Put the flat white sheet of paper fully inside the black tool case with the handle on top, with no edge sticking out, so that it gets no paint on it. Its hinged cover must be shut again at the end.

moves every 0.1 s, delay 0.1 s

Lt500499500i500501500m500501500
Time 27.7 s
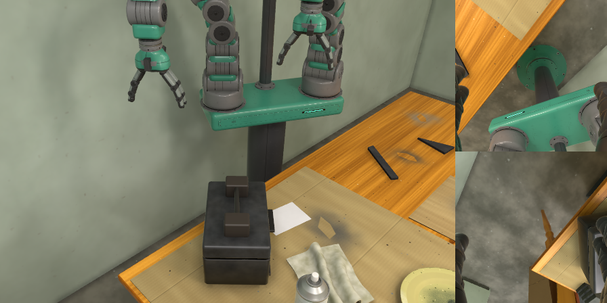C534 R449628509500600500599500483126t500425646i512574647m488574647e457544571 L556613543500600500401500517126t500575645i512426647m488426647e581534600

L500501497499502501500t500494500i500506500m500506500
L499504492498505502500t500488500i500512500m500512500
L498509485497509503500t500488500i500512500m500512500
L497513479495513504500t500490500i500511500m500511500
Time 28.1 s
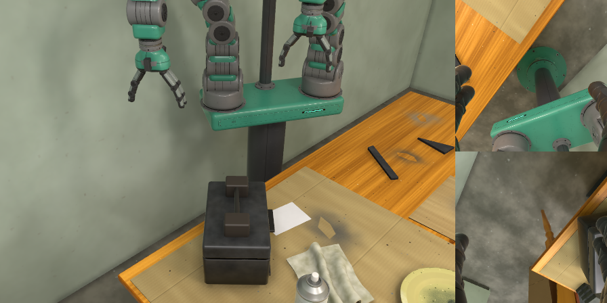C534 R449628510500600500599500483126t500425646i512574647m488574647e457544571 L556614540498600498402498522115t500567646i512435647m488435647e582535599

L496515475493516505500t500493500i500511500m500511500
L496515474492517505500t500495500i500511500m500511500
L497516473492518505500t500495500i500511500m500511500
L496517472491518505500t500494500i500511500m500511500
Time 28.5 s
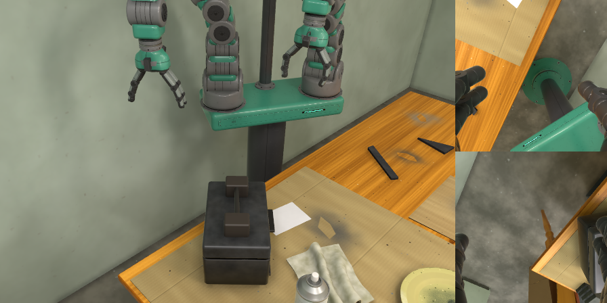C534 R449628510500600500599500483126t500425646i512574647m488574647e457544571 L554620530490599491410496544093t500558646i512448647m488448647e586538594

L496518472490517504500t500493500i500511500m500511500
L496517473490517503500t500492500i500504500m500504500
L497517472490517503500t500491500i500505500m500505500
L496517473490517503500t500491500
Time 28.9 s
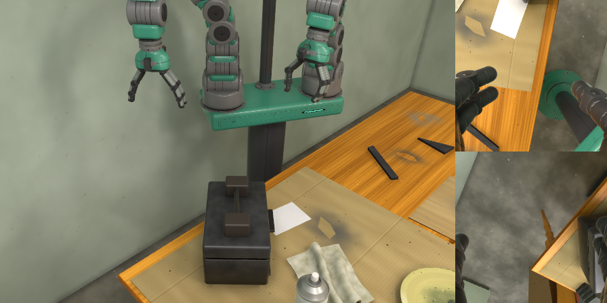C534 R449628510500600500599500483126t500425646i512574647m488574647e457544571 L553627518482597482424498565075t500550646i512457647m488457647e590544587

L496517472489516503500t500502500i500501500m500501500
L496516473488516502500t500496499i500507499m500507499
L497516472487516502500t500500499i500501500m500501500
L496517472487516501500t500496500
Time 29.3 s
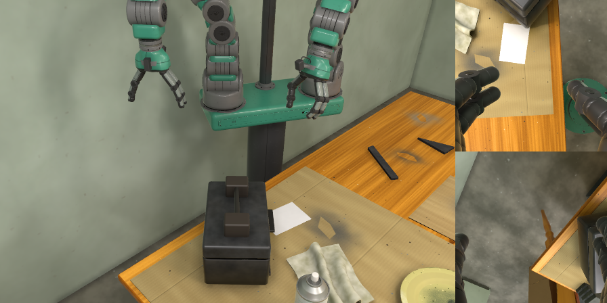C534 R449628510500600500599500483126t500425646i512574647m488574647e457544571 L551634506474593474442507581067t500545646i512462646m488462646e595551580

L496516472487516501500t500498500i500500501m500500501
L496517473487516500500t500497500i500499500m500499500
L496517473487515500500
L496518473487514500500
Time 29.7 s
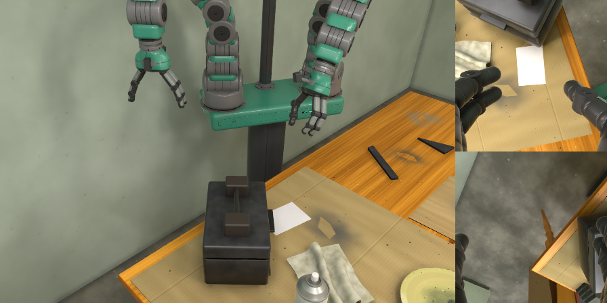C534 R449628510500600500599500483126t500425646i512574647m488574647e457544571 L549641494466587465462521590064t500542645i512461647m488461647e599559574

L496517472486514499500
L497517472485514499500
L496516472485514499500
L496516472485513498500
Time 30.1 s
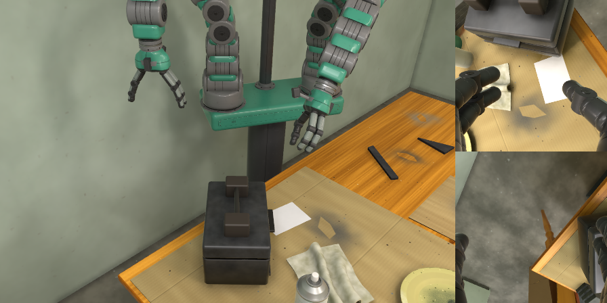C534 R449628510500600500599500483126t500425646i512574647m488574647e457544571 L547648482459580457481539590064t500541645i512461647m488461647e601569567

L496517472485513497500
L496518472484513497500
L495518473484512497500e500529487
L496517472484511497500e497526487
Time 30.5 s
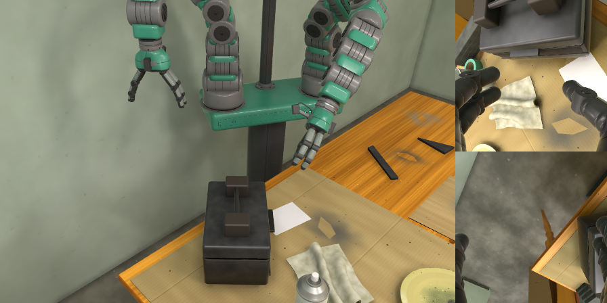C534 R449628510500600500599500483126t500425646i512574647m488574647e457544571 L546655471453573450500557582064t500541645i512461647m488461647e603581561

L496517472483511496500e494527487
L495519473483511496500e492530488
L493521475483510495500e489532489
L493522476483509495500e486532490
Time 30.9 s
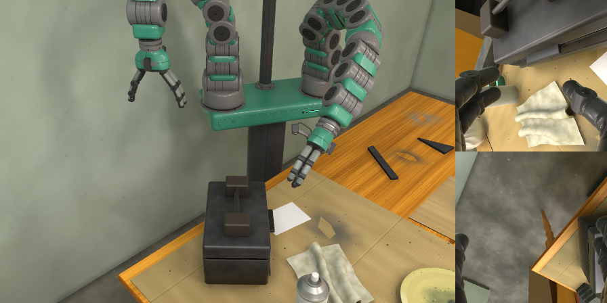C534 R449628510500600500599500483126t500425646i512574647m488574647e457544571 L544662459448563443516573566064t500541645i512461647m488461647e600593555

L490523479483508495500e486529489
L491523480484507495500e487527489
L492520485486506495500e489522491
L494515491490504496500e492516494
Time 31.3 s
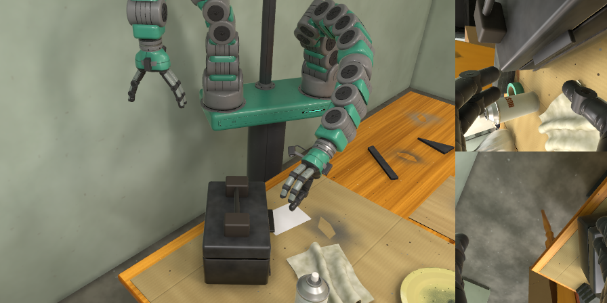C534 R449628510500600500599500483126t500425646i512574647m488574647e457544571 L540670450444553436529584546064t500541645i512461647m488461647e594605550

L496508495494502498500e496509497
hold
L499501500
hold
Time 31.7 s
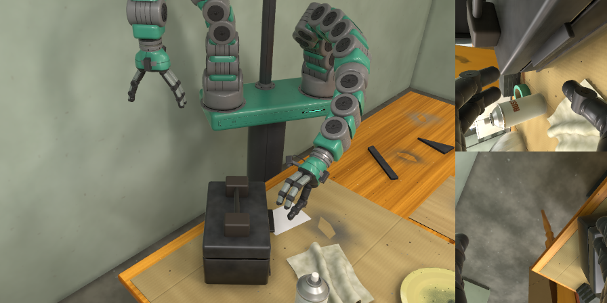C534 R449628510500600500599500483126t500425646i512574647m488574647e457544571 L539673448444550434532587538064t500541645i512461647m488461647e592609549

hold
L495504500
L488510500499500499500e490505497
L481513500e486506495
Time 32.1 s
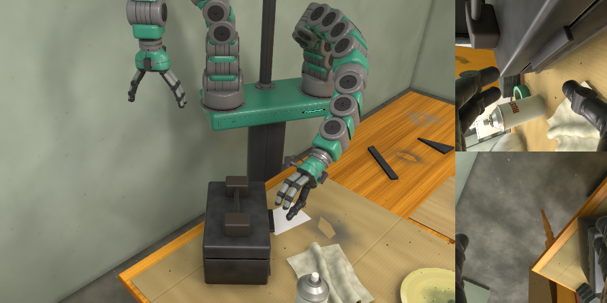C534 R449628510500600500599500483126t500425646i512574647m488574647e457544571 L537674448444550434532587538064t500541645i512461647m488461647e591610549

L477511500e483504495
L479504500e484500495
L483497500499500499500e489494496
L487489501497501497500e495486497
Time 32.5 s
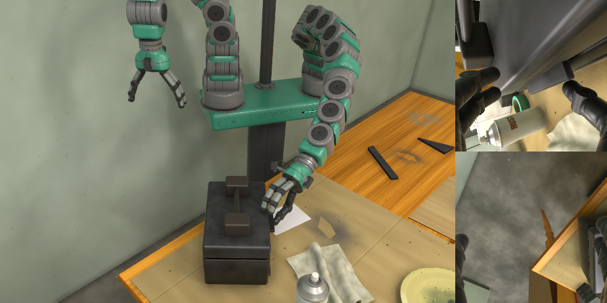C534 R449628510500600500599500483126t500425646i512574647m488574647e457544571 L528678448444550434533587538064t500541645i512461647m488461647e584611547

L491484503496503495500
L492477503494504491500
L492470503492506488500t500498500
L486467504492508486500
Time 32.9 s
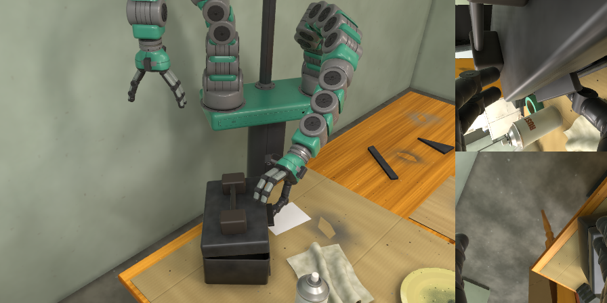C534 R449628510500600500599500483126t500425646i512574647m488574647e457544571 L524670449447550432543585529065t500542645i512461647m488461647e583605547

L482466505492509486500t500497500
L478467505492509485500
L474469505493510485500
L468474507495511485500
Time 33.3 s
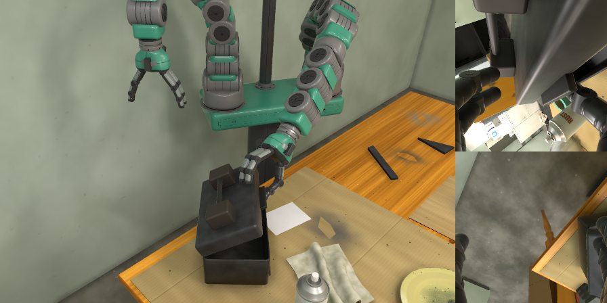C534 R449628510500600500599500483126t500425646i512574647m488574647e457544571 L516656451449553433563576513064t500541645i512461647m488461647e577590548

L463480510496512485500t500497500
L460487514497512485500
R500500500 L460491516498512486500
L460496517500512486500
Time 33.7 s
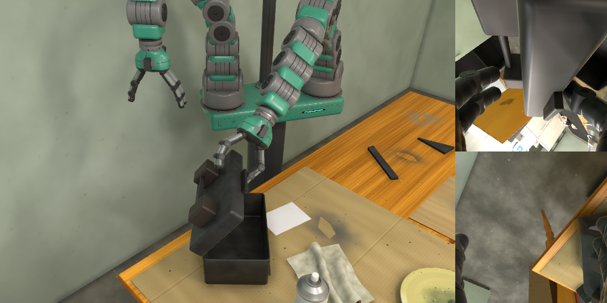C534 R449628510500600500598500483126t500425646i512574647m488574647e457544571 L501649456451561438579561497063t500540646i512461647m488461647e561580551

L462501519502513486500
L465503518503512486500t500499500
L467505516504511486500
L472506513504509488500
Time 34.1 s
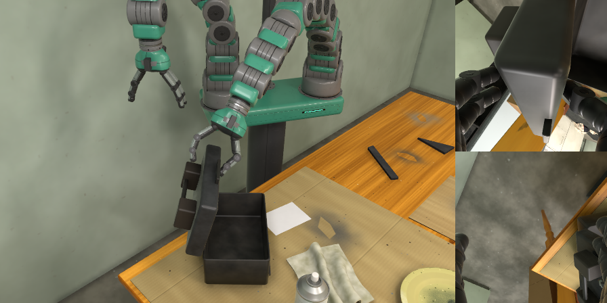C534 R449628510500600500599500483126t500425646i512574647m488574647e457544571 L486650464456573448589543484062t500540646i512461647m488461647e546579554

L480505509504507491500t500501500
L487505505503504494500
L489504503502503497500
L492503502501503498500
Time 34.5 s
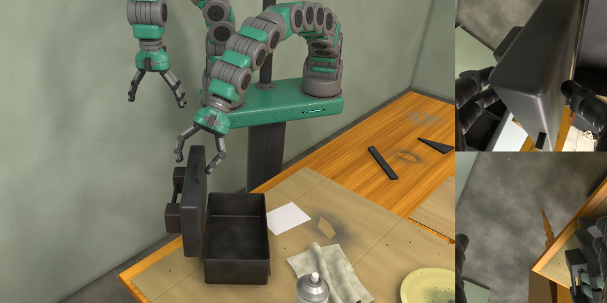C534 R449628510500600500599500483126t500425646i512574647m488574647e457544571 L478652467462581455592532478062t500540646i512461647m488461647e539584551

L493502502502502497500
L493502501502502497500
L494504501502502498500
L496503501501501498500
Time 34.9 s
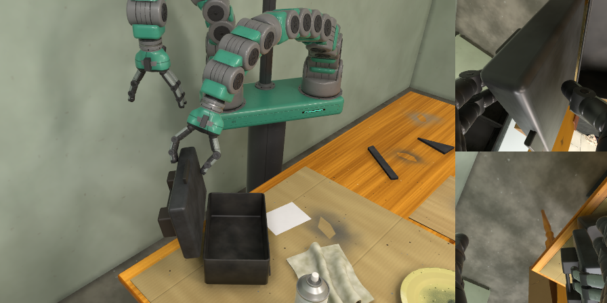C534 R449628510500600500599500483126t500425646i512574647m488574647e457544571 L475653468463583458593529476063t500540646i512461647m488461647e536588549

hold
hold
hold
L500498500
L498490503t500506500i500494500m500494500
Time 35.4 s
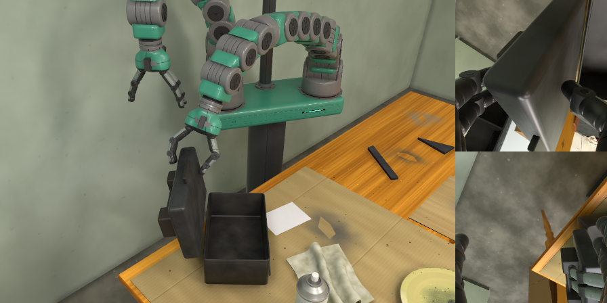C534 R449628510500600500599500483126t500425646i512574647m488574647e457544571 L474653468464584459593528476063t500540646i512461647m488461647e535589548

L496480506t500509500i500491500m500491500
L495466511502498500500i500492500m500492500
L498458515505495500500
L515463516507491499500
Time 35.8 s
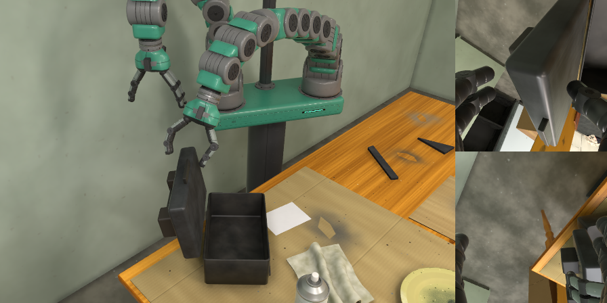C534 R449628509500600500599500483126t500425646i512574647m488574647e457544571 L473646471465584460593528477077t500547646i512454647m488454647e535586550

L537479516510489499500
L551493513511487499500
L555505510512487498500
L554515506512486497500
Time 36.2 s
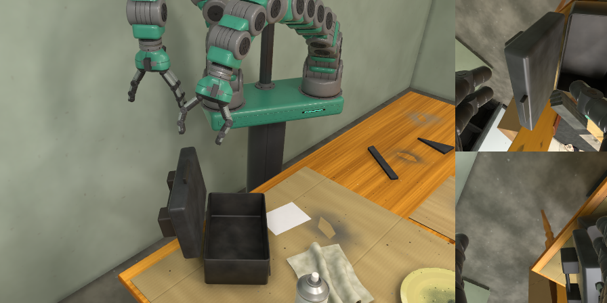C534 R449628509500600500599500483126t500425646i512574647m488574647e457544571 L485635477470589464595530494080t500549646i512452647m488452647e540574555

L552523502511486497500
L549530499511486497500
L547533496511486497500
L545535495510486496500
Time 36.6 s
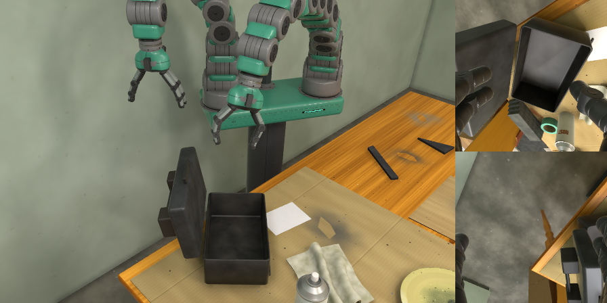C534 R449628510500600500599500483126t500425646i512574647m488574647e457544571 L507644479479594473595526517080t500549646i512452647m488452647e550571554

L544535495510486496500
L544536494509486496500
L544537494509486496500
L541540495509486496500
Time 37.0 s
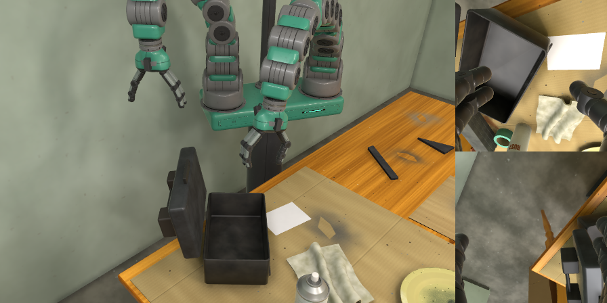C534 R449628510500600500599500483126t500425646i512574647m488574647e457544571 L526659477488598483590518540080t500549646i512452647m488452647e557578546

L537543496509486496500
L530547497508486496500
L522550497507486496500
L513553498505490496500
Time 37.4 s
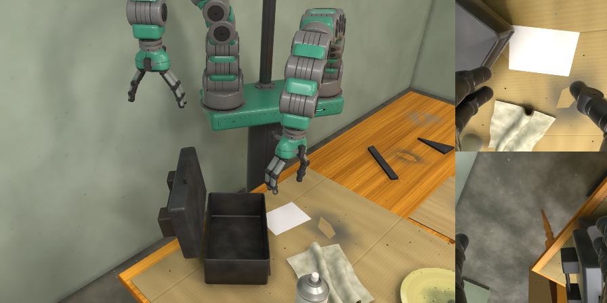C534 R449628510500600500599500483126t500425646i512574647m488574647e457544571 L541676476495600494581507559080t500549646i512452647m488452647e563588537

L505549499502495498500
L502539500501498499500
L501526500
L500512500
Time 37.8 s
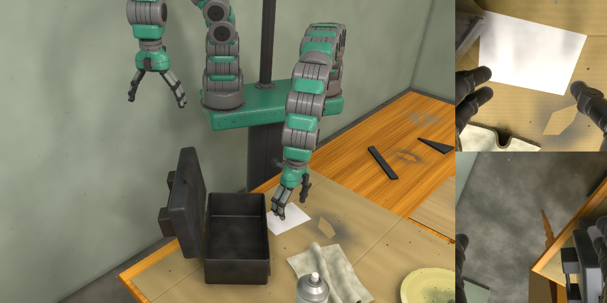C534 R449628510500600500599500483126t500425646i512574647m488574647e457544571 L545697475499600500575501567080t500549646i512452647m488452647e563602531

hold
L500500500
hold
L500501500
L500507500
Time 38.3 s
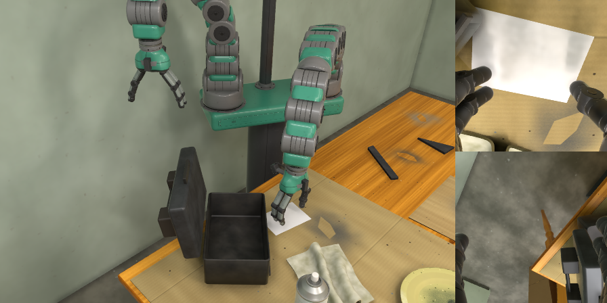C534 R449628510500600500599500483126t500425646i512574647m488574647e457544571 L545700475499600500575501567080t500549646i512452647m488452647e562604531

L500514500499500500500
L500515500
L500511501
L499505500
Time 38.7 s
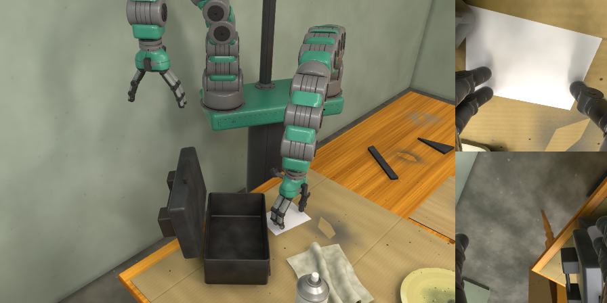C534 R449628510500600500599500483126t500425646i512574647m488574647e457544571 L545704475499600499575501567080t500549646i512452647m488452647e562606530

hold
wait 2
L500503500t500494500i500505500m500505500
L500503500500499501500
hold
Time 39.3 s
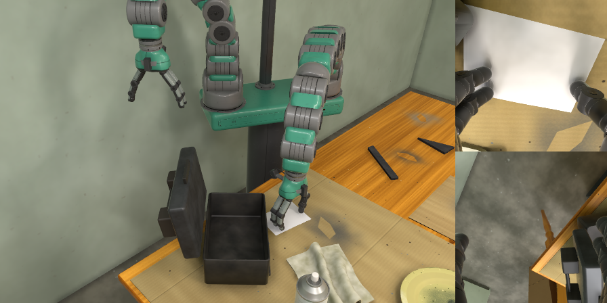C534 R449628510500600500599500483126t500425646i512574647m488574647e457544571 L545705475499600499575502567079t500549645i512453646m488453647e562606530

L499503500499500501500i500505500m500505500
L499502500i500505500m500505500
Lt500500501i500505500m500505500
Li500505500m500505500
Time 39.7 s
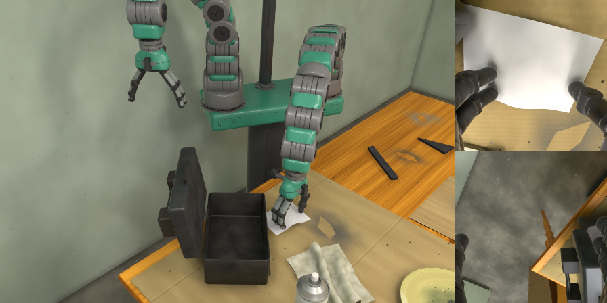C534 R449628510500600500599500483126t500425646i512574647m488574647e457544571 L545705475499600499574502567072t500547645i512458646m488458646e562606530

Li500505500m500505500
L500503500i500505500m500505500
L500503500i500505500m500505500
Li500505500m500505500
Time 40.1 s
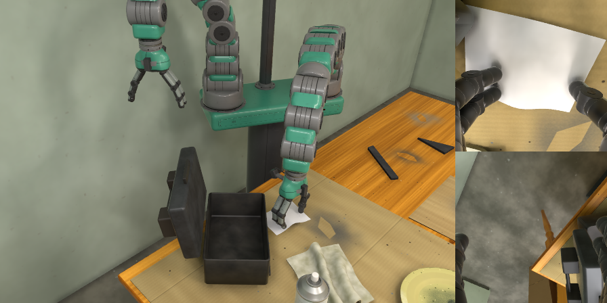C534 R449628510500600500599500483126t500425646i512574647m488574647e457544571 L545705475499600499574502567069t500548646i512464646m488461647e562606530

Li500505500m500505500
Lt500499500i500505500m500505500
Li500505500m500505500
L500503500i500505500m500505500
Li500505500m500505500
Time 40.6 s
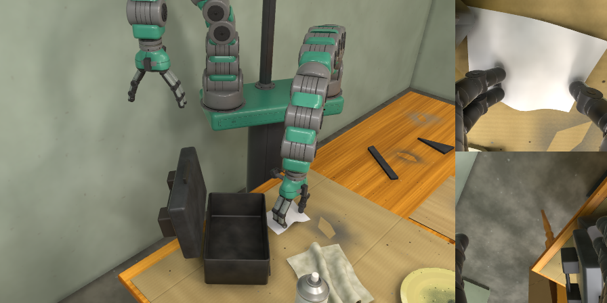C534 R449628510500600500599500483126t500425646i512574647m488574647e457544571 L545705475498600498574502567065t500548646i512467647m488465647e562606530

Li500505500m500505500
Li500505500m500505500
L500503500500500500500i500505500m500505500
Li500506500m500505500
Lm500505500
Li500506500m500505500
Lm500506500
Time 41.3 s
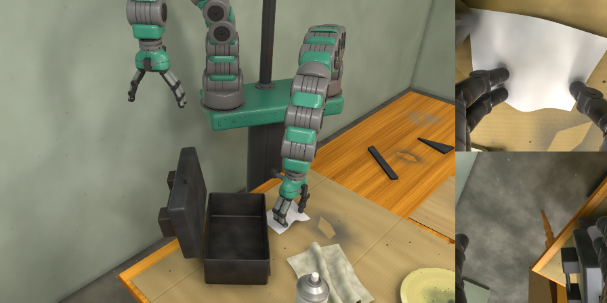C534 R449628510500600500599500483126t500425646i512574647m488574647e457544571 L545705475498600498574503567062t500548646i512471647m488469647e562606530

Li500506500
Li500506500m500506500
L500502500i500506500m500506500
Li500506500m500506500
Li500506500m500506500
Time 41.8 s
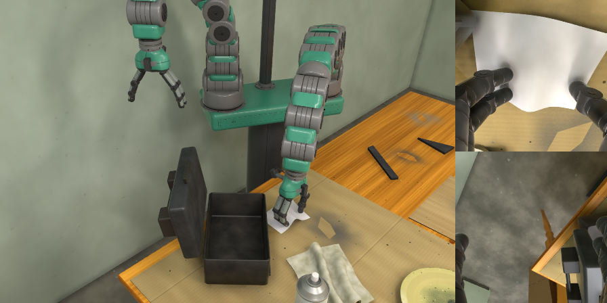C534 R449628510500600500599500483126t500425646i512574647m488574647e457544571 L545705475498600498574503567057t500548646i512474647m488474647e562606530

Li500507500m500506500
Lm500506500
Li500507500m500506500
Li500501499m500507499
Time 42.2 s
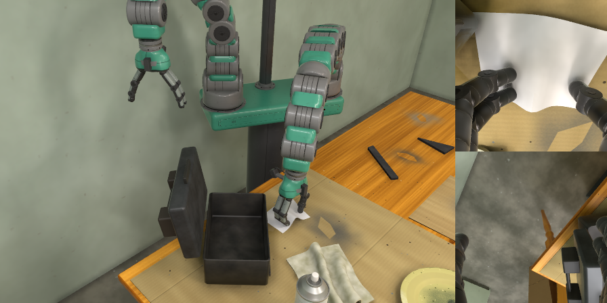C534 R449628510500600500599500483126t500425646i512574647m488574647e457544571 L545704475498600498574503567053t500548646i512478647m488478647e562606530

L501502500m500507499
Li500500499m500507499
hold
Lt500498500i500501500m500501500
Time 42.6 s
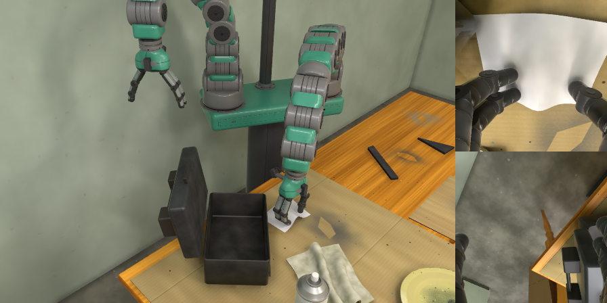C534 R449628510500600500599500483126t500425646i512574647m488574647e457544571 L545705475498600498574503567050t500547646i512479646m488483647e562606530

Lt500494500i500504499m500504499
Lt500489499i500507498m500507497
Lt500487499i500508498m500509497
L500502499t500488499i500508498m500509497
L500502499t500490499i500507499m500508498
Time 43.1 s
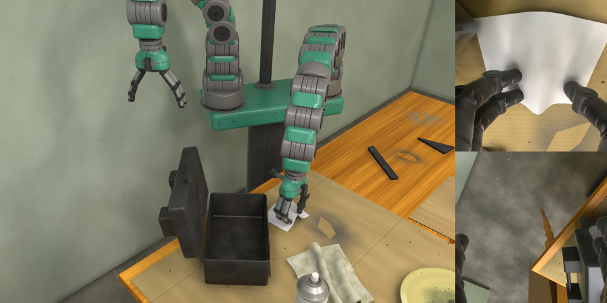C534 R449628510500600500599500483126t500425646i512574647m488574647e457544571 L545705475498600498574502567038t500540645i512484645m488487645e562606530

Lt500491499i500507499m500508499
Lt500492499i500507499m500507499
Lt500493499i500507499m500506499
L500502499t500494500i500507499m500506500
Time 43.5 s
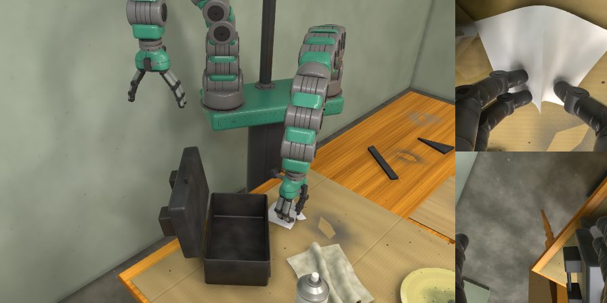C534 R449628510500600500599500483126t500425646i512574647m488574647e457544571 L545705475499600499574502567021t500531644i512490644m488495644e562606530

Lt500495500i500507499m500505500
Lt500495500i500507499m500504500
Lt500494499i500507498m500505499
Lt500493499i500507498
L500502500i500507498m500505499
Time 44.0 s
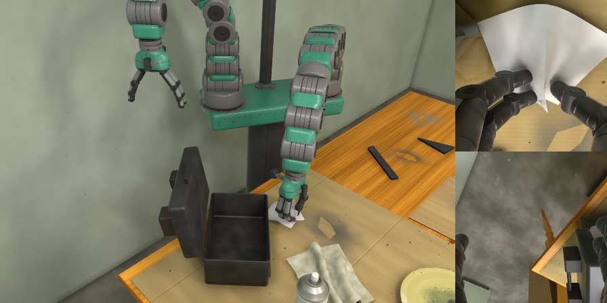C534 R449628510500600500599500483126t500425646i512574647m488574647e457544571 L545705475499600499574502567014t500528644i512494645m488500644e562606530

Lt500492499
L500501500i500507498m500505499
Lt500494499i500507498m500505499
L500502499t500495499i500507498
